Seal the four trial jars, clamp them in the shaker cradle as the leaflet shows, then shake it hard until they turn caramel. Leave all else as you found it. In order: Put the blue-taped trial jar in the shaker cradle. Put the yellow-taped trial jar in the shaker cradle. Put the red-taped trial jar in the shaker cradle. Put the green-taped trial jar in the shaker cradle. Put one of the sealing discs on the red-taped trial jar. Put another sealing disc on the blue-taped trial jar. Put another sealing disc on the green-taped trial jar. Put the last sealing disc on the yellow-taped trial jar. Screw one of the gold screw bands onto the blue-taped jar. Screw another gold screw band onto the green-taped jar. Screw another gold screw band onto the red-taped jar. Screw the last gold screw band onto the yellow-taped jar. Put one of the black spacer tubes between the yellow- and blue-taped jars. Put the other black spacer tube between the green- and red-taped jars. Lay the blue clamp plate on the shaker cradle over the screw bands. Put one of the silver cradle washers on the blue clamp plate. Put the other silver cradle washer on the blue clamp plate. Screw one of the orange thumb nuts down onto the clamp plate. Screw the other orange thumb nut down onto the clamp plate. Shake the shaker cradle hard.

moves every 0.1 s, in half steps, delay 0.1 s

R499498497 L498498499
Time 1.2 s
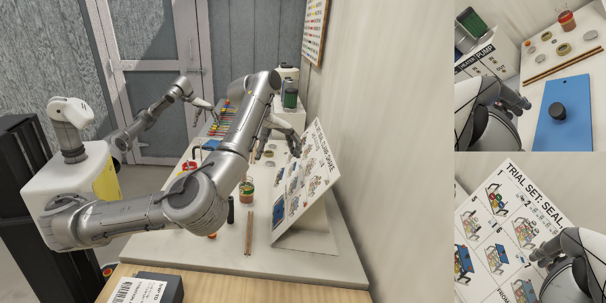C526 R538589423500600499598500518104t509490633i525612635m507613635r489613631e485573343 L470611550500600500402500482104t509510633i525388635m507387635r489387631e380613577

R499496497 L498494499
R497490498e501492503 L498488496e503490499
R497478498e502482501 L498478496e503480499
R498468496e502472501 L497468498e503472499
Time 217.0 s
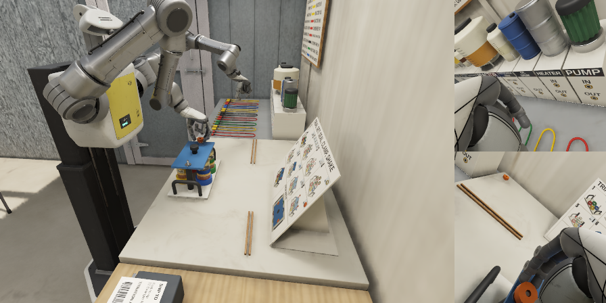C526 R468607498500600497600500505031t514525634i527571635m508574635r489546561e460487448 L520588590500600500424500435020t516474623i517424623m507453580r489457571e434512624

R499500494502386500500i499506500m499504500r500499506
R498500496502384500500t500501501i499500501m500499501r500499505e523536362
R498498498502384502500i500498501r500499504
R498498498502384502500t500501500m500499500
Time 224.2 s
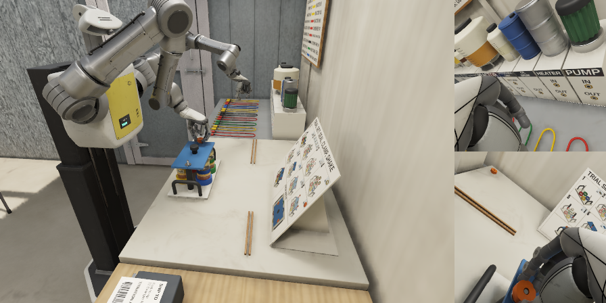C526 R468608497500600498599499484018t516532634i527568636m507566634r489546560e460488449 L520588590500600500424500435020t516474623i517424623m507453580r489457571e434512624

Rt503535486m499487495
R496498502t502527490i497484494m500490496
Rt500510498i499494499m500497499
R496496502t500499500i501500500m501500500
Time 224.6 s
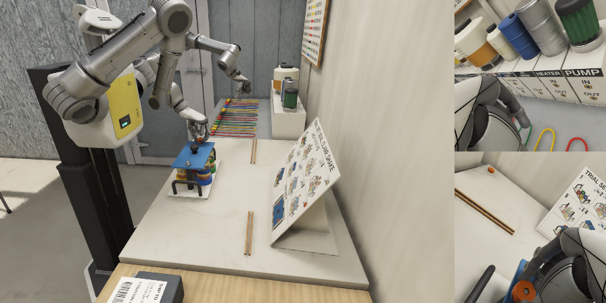C526 R468608497501600498599499484019t516532634i527568636m507566635r489546560e459488451 L520588589500600500424500435020t516474623i517424623m507453580r489457571e434512624

Ri500501500
R498498500500492500500t500500499m500500499
R498498500500454500500t500500499i499500499m500500499
R498498500500412500500t500498499i500502499m500502499
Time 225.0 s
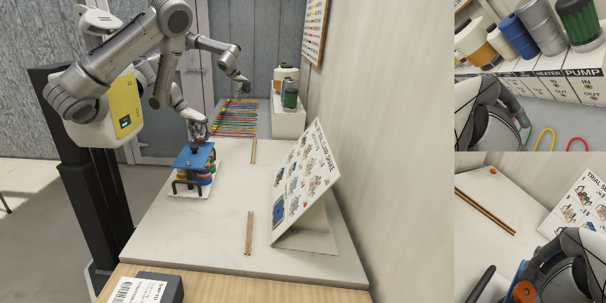C526 R468608498501600498599499489023t515530634i527570636m507568635r489546560e459488450 L520588590500600500424500435020t516474623i517424623m507453580r489457571e434512624

R498498496502390502500t499495500i499508499m500507500r500499503e534526373
R497498494502386502500t499494501m500508500r500498506
R495498495502386500500t499497501i499504500r500497507e519534365
R498500498502384500500m500502500r500498507
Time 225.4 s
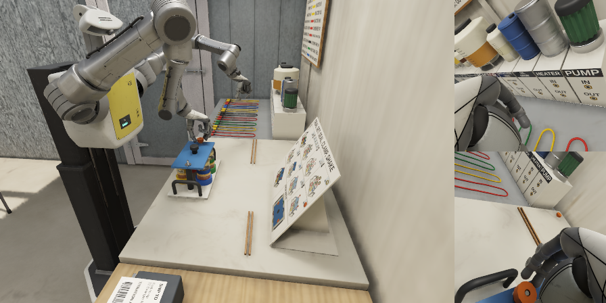C526 R468607498502600498579500561036t514524634i526577635m507576635r489545564e465492428 L521588589500600500424500435020t516474623i517424623m507453580r489457571e434512624

R498500498502384502500t500502500i500499500m500499500r500499505
R500500496502386502500i500499500
R501498496502386502500m500499501
R501498496500386502500r500500501
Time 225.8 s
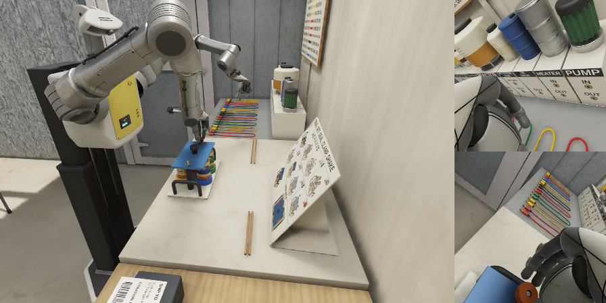C526 R468608498503600500508500600034t514526634i526576635m507576635r489543570e467498409 L520588589500600500424500435020t516474623i517424623m507453580r489457571e434512625

R500496498500386502500e526548515
R500498500500386504500
R500498500498386502500
R500498500498386502500
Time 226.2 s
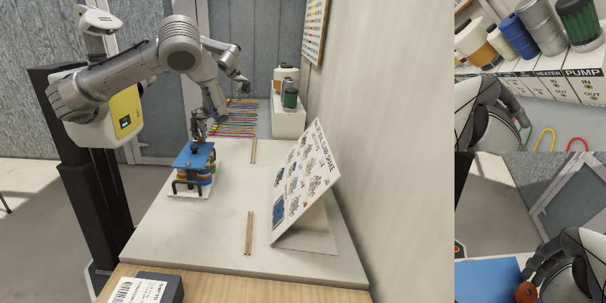C526 R468608498502600502432500574034t514526634i526576635m507576636r489543571e472507410 L520588589500600500424500434020t516474623i517424623m507453580r489457571e434512625

R498496502498386502500
R496498502498386502500
R496498502498386500500e500510613
R496498502498386498500
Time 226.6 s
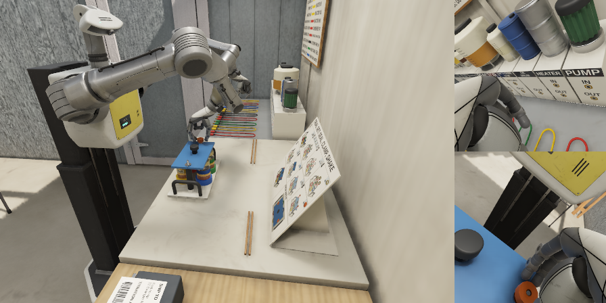C526 R468608498499600503400499501034t514526634i526576635m507576636r489543571e475513427 L521588589500600500424500434020t516474623i517424623m507453580r489457571e434512625

R496496502498384498500
R494496501498386498500
R494498501498386498500
R494498501498386498500e471476574
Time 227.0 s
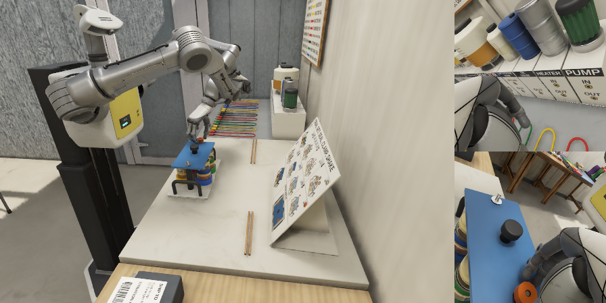C526 R468607498498600502424500435034t514526634i526576635m507576636r489543571e473512446 L520588590500600500424500435020t516474623i517424623m507453580r489457571e434512624

R496498500498384498500
R496496500498386498500
R494498501498384498500e468460534
R496498500500384498500
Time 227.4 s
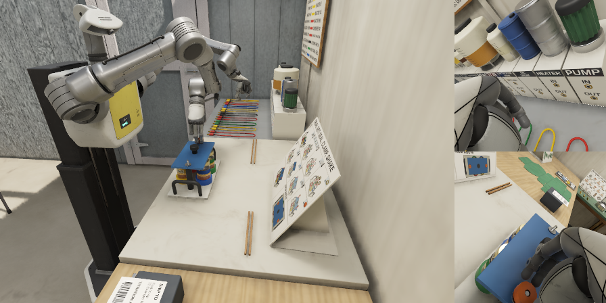C526 R468608497497600500507500400034t514526634i526576635m507576636r489543571e468506457 L520588589500600500424500435020t516474623i517424623m507453580r489457571e434512624

R496496499500386498500
R496496499500386498500
R494496499500386500500e483456480
R494496499500384500500
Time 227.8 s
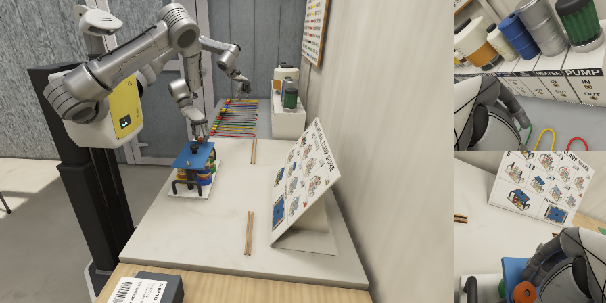C526 R468608497499600498578500437034t514526634i526576635m507576636r489543571e463497458 L520588589500600500424500435020t516474623i517424623m507453580r489457571e434512624

R494496499500384500500
R496498499502394500500
R496498499502432500500
R494498499502474500500
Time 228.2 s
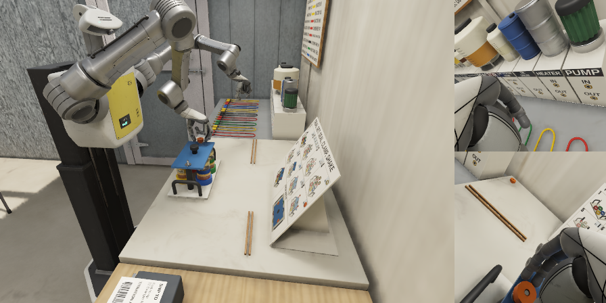C526 R468608498500600498600500509034t514526634i526576635m507576636r489543571e462490448 L520588589500600500424500435020t516474623i517424623m507453580r489457571e435512624

hold
R496498500
Rt500501500i500499500m500497500
R498500496t501505500i500495500m500494500
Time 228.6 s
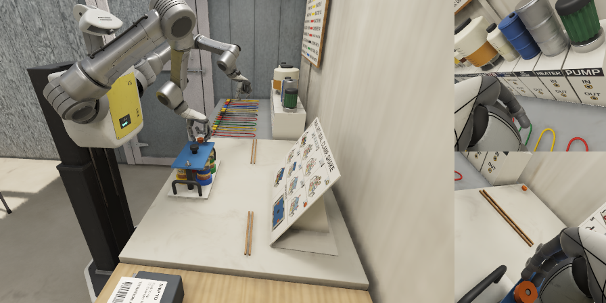C526 R468607498501600498599500514034t514526634i526576635m507576636r489543571e462490445 L520588590500600500424500434020t516474623i517424623m507453580r489457571e434512624

Rt501508500i500492500m500491499
R498500498t502510500i500490500m500494499
R498500498500506498500t501504500i499500500m500499500e498500512
R498500498500544500500t500507498i499496499m500496499e495510537
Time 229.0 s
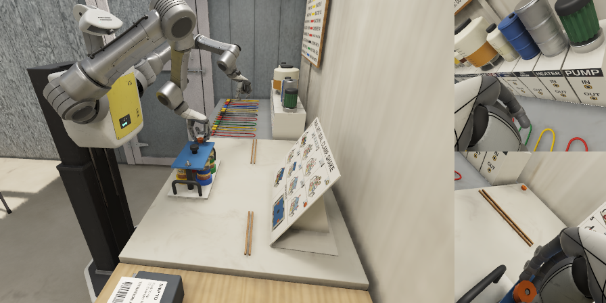C526 R468608498501600498599500514022t515531635i527570636m507570636r489543571e462490445 L521588589500600500424500435020t516474623i517424623m507453580r489457571e434512624

R498500500500588500500t502523492i498489496m499488495r500501498
R498500502500610500500t504537483i497480493m499481491r500500497
R498500502500614500500t505540480i497479492m499481490r500500497
R500498500500616500500t505541480i497478492m499481491r500500497e511542539
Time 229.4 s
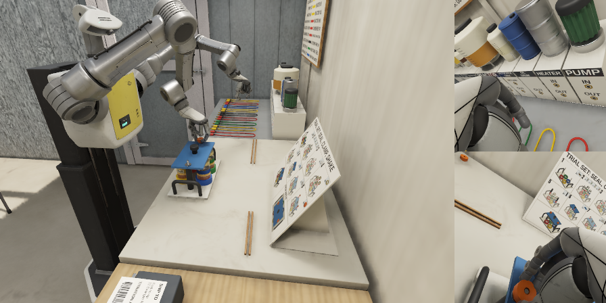C526 R468608497500600498589500454019t516533634i526570635m507567635r489543569e462493454 L520588589500600500424500434020t516474623i517424623m507453580r489457571e434512624

R502498500500614500500t505540481r500500497
R502498500500614500500t505540481r500500497
R502498500500614500500t505541480r500500497
R502498500500616500500t505540481m500483492r500501497e527546487
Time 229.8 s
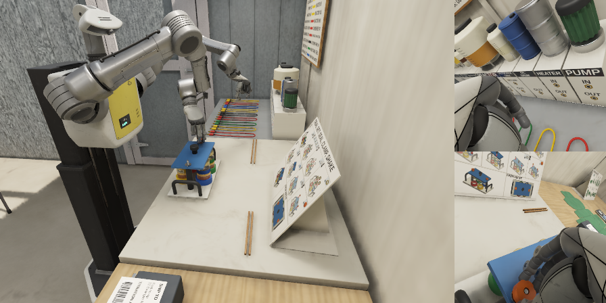C526 R468608498498600499527499404018t516533634i527569635m506566635r489543565e465502460 L520588590500600500424500434020t516474623i517424623m507453580r489457571e435512624

R502500498500616500500t504539482i495480492r500501497
R502500498500614500500t504538482
R503500496502614500500t504537483i496480493m499484492r500501498e529536446
R501500496502616500500t504537483
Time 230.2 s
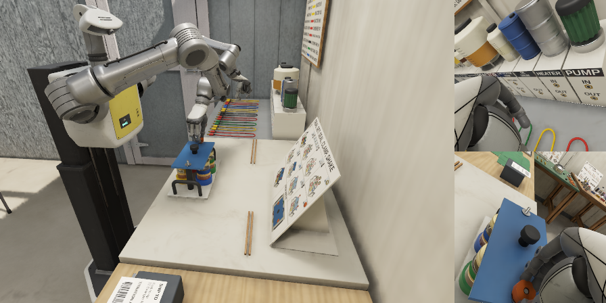C526 R467608498498600500448499415018t516533634i525569635m507566635r489544562e470510455 L520588590500600500424500435020t516474623i517424623m507453580r489457571e435512624

R501500494502616500500t504537483r500501499
R501500494502614502500t504537483r500502499e519512411
R501500492502614502500t504536484i496481493m498484493
R499500492500616500500t504536484
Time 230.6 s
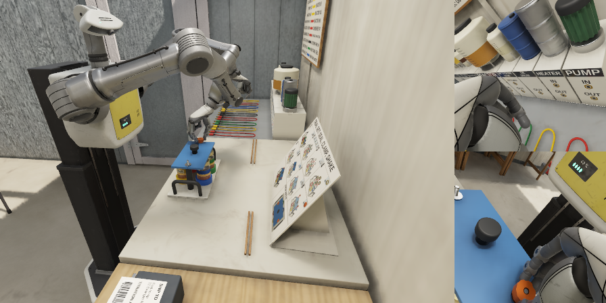C526 R468608499499600502402500480018t516533634i527569635m508566635r489546560e475514439 L521588589500600500424500435020t516474623i517424623m507453580r489457571e434512624

R499500492500616500500t504536484
R497500492502616500500t504536484m499485493
R495500495504616500500t504536484
R495500495502616500500t504537484
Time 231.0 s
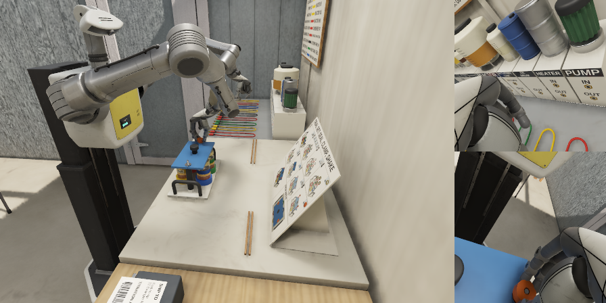C526 R468608499501600501419500558018t516533634i525569635m506566635r489547560e474511419 L521588589500600500424500435020t516474623i517424623m507453580r489457571e434512625

R495500495502616502500t504537483
R494500497502616500500t503537483
R494500497502616500500t503537483
R492500499502614500500t503538483i497480493
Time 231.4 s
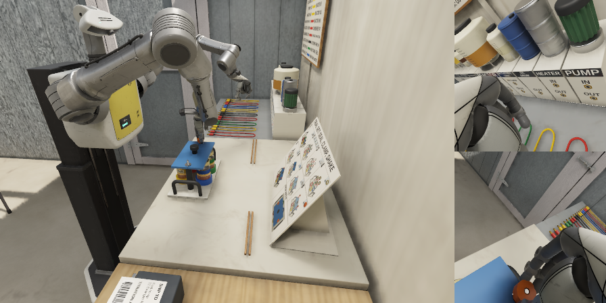C526 R469608498502600500488500599018t516533634i525569635m506566635r489547560e469503407 L521588589500600500424500435020t516474623i517424623m507453580r489457571e434513625

R492498501502614498500t503537483
R492498501500614498500t503537483
R492500501498616498500t503537483e495470605
R494500501498616498500t503537483e488470629
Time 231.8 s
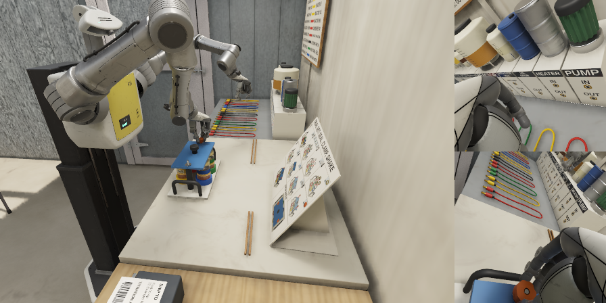C526 R469608498501600500556499583018t516533634i525569636m506565634r489547560e466495416 L521588589500600500424500435020t516474623i517424623m507453580r489457571e434513625

R494500501498616498500t503537483m500486494e477470640
R494500503498614498500t502537483e465474641
R496500502498606496500t502537483e472490616
R494498503498568496500t502537483
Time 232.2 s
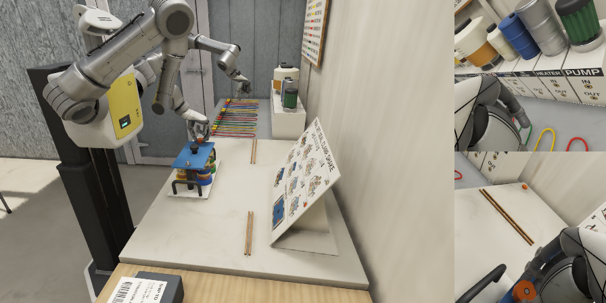C526 R468608497500600499600501505018t516533634i525569636m505565635r489547560e462489441 L520588589500600500424500435020t516474623i517424623m507453580r489457571e434512625

R496498502498528498500t502537483
Rt502536484i498479492
Rt501536484
Rt500528490i498485495m500490496
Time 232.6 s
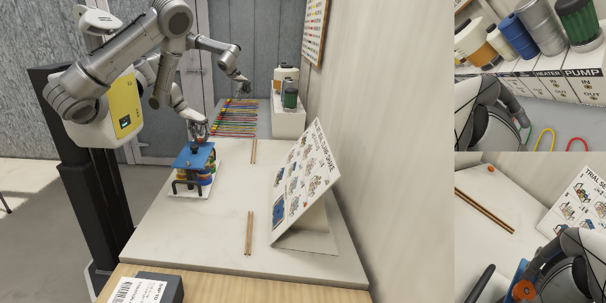C526 R468608497500600498599500483018t516533634i525569636m505565635r489547560e460489450 L521588589500600500424500435020t516474623i517424623m507453580r489457571e435512624

R498498502t500510498i499495499m500496499
R498496502t500499500i499500500m500501500
Ri499501500 L498498498
R498498500502492500500i499501500
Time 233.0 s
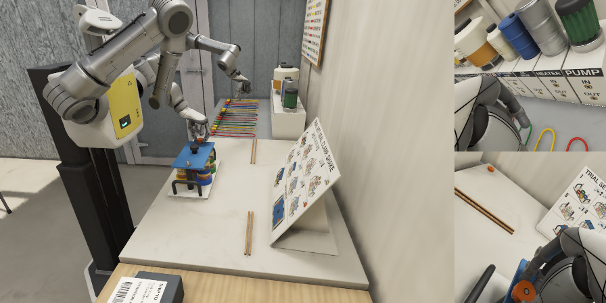C526 R468608497500600497599499483021t515531634i525571636m505567635r489547560e460488450 L521588589500600500424500435020t516474623i517424623m507453580r489457571e434512624

R498498500502454500500t500500499i500501500m500501500
R498498500500412500500t500498500i500503500m500502500
R498498498500390500500t499494499i500506499m500507499r500499503e535524377
R498500496502384500500t499494500i500505499m501508499r500497506e527530366
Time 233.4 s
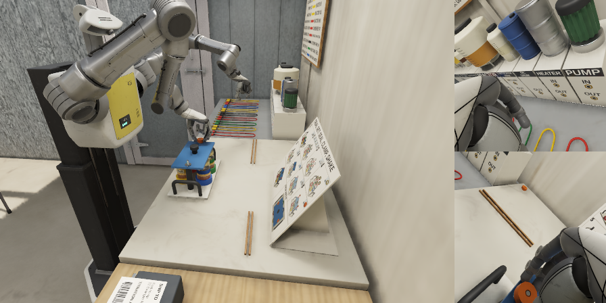C526 R468608498501600497597500525026t515529634i525573636m505570636r489547560e463490441 L520588589500600500424500435020t516474623i517424623m507453580r489457571e434512624

R498500496502384502500i501502500m502507500r500497507
R498500496502384502500t500500501m501502500r500498507e511534378
R498498496502384502500r500499505
R499498494502386502500i500499500m500499500
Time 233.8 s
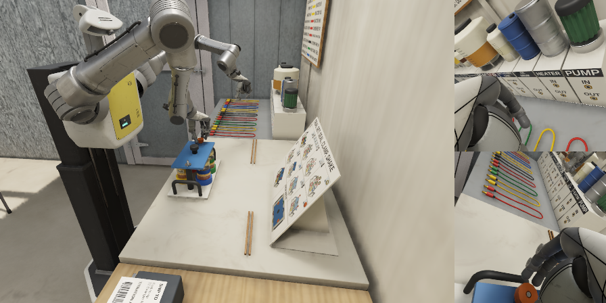C526 R468608499502600499556500583037t514524634i525577636m507577635r489544568e467495417 L521588589500600500424500434020t516474623i517424623m507453580r489457571e434512625

R501498496502386502500t500501500r500500502
R501500496500384502500
R500500498500384502500
R500498498500386504500
